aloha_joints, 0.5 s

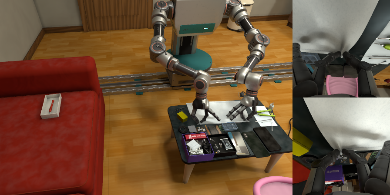R joints 68 18 -85 67 57 -69 -32, 764 -152 291, 31 1 -95, 6 100 3, 3, tips 0 -12 146, 23 102 129, 0 8 147, -23 103 129. L joints 71 12 -87 58 62 -65 -44, 783 123 291, 31 -6 -95, 9 100 -3, 3, tips 0 12 145, 23 -100 131, 0 -8 147, -23 -100 131. Torso joints 172. Base. Camera 1539 -571 1192, -75 10 -66, 14 99 -1
[1.231, 0.214, -1.510, 1.013, 1.089, -1.131, -0.776, 0.02, 0.000, 0.012, 0.145, 0.023, -0.100, 0.131, 0.000, -0.008, 0.147, -0.023, -0.100, 0.131, 1.195, 0.309, -1.480, 1.171, 0.997, -1.205, -0.564, 0.02, 0.000, -0.012, 0.146, 0.023, 0.102, 0.129, 0.000, 0.008, 0.147, -0.023, 0.103, 0.129, 0.172, 0.000, 0.000, 0.000]

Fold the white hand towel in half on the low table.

[1.238, 0.377, -1.526, 1.354, 0.929, -1.139, -0.561, 0.00, 0.000, 0.002, 0.140, 0.023, -0.088, 0.139, 0.000, 0.009, 0.140, -0.023, -0.088, 0.139, 1.191, 0.429, -1.480, 1.455, 0.837, -1.248, -0.390, 0.00, 0.000, 0.000, 0.141, 0.023, 0.090, 0.139, 0.000, -0.008, 0.140, -0.023, 0.091, 0.138, 0.172, 0.000, 0.000, 0.000]
